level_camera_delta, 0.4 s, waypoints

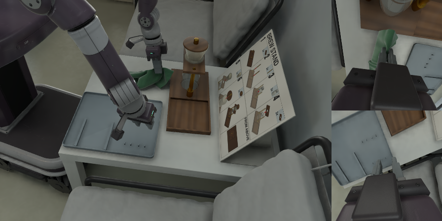R -19 706 583, 22 92 33, 94 -11 -33, 30. L 21 765 909, 20 98 -6, -10 -4 -99, 8. Base. Camera 844, 5 74 67, 100 -6 0

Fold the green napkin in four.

R500500501 L514526495500500499499
